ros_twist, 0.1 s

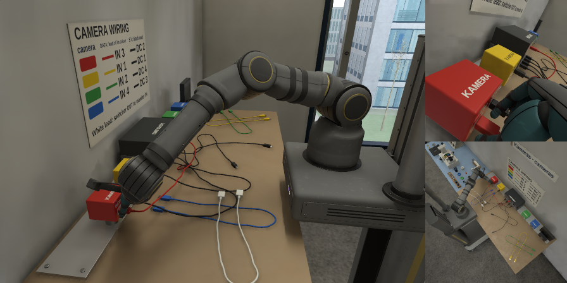R 563 209 69, 41 -3 -91, 7 -99 7, 15, tips 14 20 104, 13 60 105, 6 36 60. Base. Camera 280 740 495, 13 -90 -41, -99 -14 1

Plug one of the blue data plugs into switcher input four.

twist: {linear: {x: 0.000, y: 0.000, z: 0.000}, angular: {x: 0.00, y: 0.00, z: 0.00}}
gripper: {position: 0.015}
thumb: {thumb_x: -0.010, thumb_y: 0.000, thumb_z: 0.000}
index: {index_x: 0.000, index_y: 0.000, index_z: 0.000}
middle: {middle_x: 0.000, middle_y: 0.000, middle_z: 0.000}
cmd_vel: {linear: {x: 0.000, y: 0.000}, angular: {z: 0.00}}
